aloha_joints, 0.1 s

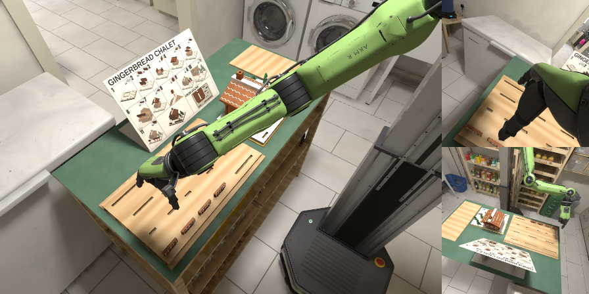R joints 21 36 74 -82 80, 529 -533 218, 17 2 -99, 7 -100 0, 72, tips 15 -12 123, 15 105 124, 6 44 75, -10 40 66. Torso joints 941. Base. Camera 707 -198 836, -50 -37 -78, -59 81 -1
[0.374, 0.634, 1.297, -1.424, 1.393, 0.75, 0.015, -0.012, 0.123, 0.015, 0.105, 0.124, 0.006, 0.044, 0.075, -0.010, 0.040, 0.066, 0.941, 0.000, 0.000, 0.000]

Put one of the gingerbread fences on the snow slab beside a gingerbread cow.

[0.357, 0.638, 1.320, -1.438, 1.397, 0.62, 0.015, 0.002, 0.125, 0.015, 0.096, 0.126, 0.006, 0.044, 0.075, -0.010, 0.040, 0.066, 0.941, 0.000, 0.000, 0.000]
